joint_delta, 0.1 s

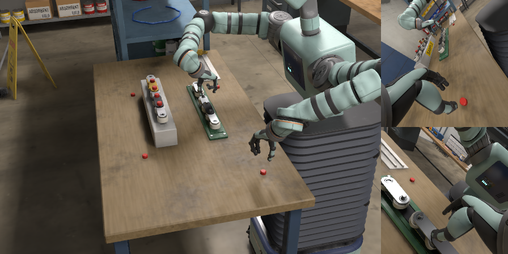R joints 101 41 -81 90 -105 135 15, 421 -98 88, 2 -12 -99, -99 -16 0, 26, tips 12 12 105, 12 66 105, 5 36 62. L joints 49 125 -59 133 152 -37 -54, 344 332 74, 0 -1 -100, -51 86 -1, 37, tips 13 -15 104, 20 -64 105, 5 -63 105. Torso joints 190. Base. Camera 771 1465 936, -15 -83 -53, -98 20 -4

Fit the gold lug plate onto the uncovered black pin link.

R508584469586475516398501t500500500i500500500m500500500 L500499499499500500499501t500500500i500501500m500500500 B500500500
